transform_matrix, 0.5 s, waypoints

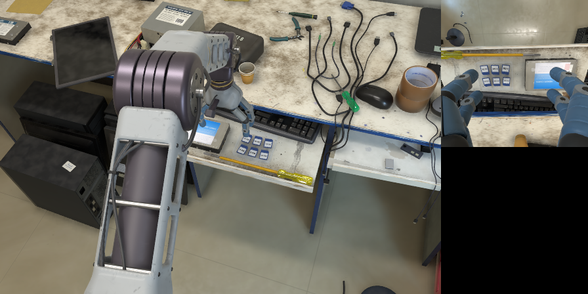R 972 114 154, -1 0 -100, 0 100 0, 103, tips 18 -60 147, 18 59 147, -18 59 147, -18 -59 147. Camera 314 -191 1038, 53 27 -81, 34 -94 -9
matrix: -1.000 0.001 -0.005 0.972 0.001 1.000 -0.004 0.114 0.005 -0.004 -1.000 0.154; gripper: 0.103; thumb: 0.018 -0.060 0.147; index: 0.018 0.059 0.147; middle: -0.018 0.059 0.147; ring: -0.018 -0.059 0.147

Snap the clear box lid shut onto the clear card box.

matrix: -1.000 -0.001 0.000 1.012 -0.001 1.000 0.000 0.172 0.000 0.000 -1.000 0.134; gripper: 0.105; index: 0.018 0.060 0.147; middle: -0.018 0.060 0.147; ring: -0.018 -0.060 0.147
